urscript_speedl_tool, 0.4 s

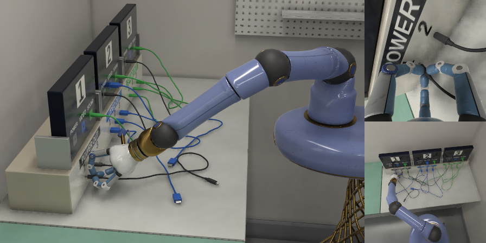R -242 805 1360, -80 59 12, 58 81 -10, 8, tips 0 -11 131, 10 5 131, -13 6 131. Base. Camera 1645, 0 42 91, 100 -1 0

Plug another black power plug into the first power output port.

speedl(in_tool([-0.003, -0.008, 0.010, 0.11, -0.01, 0.00]), a=5)
rq_move(255)
set_thumb([0.000, 0.005, -0.004])
set_index([-0.007, -0.007, -0.010])
set_middle([0.010, -0.005, -0.011])
set_base([0.000, 0.000, 0.000])
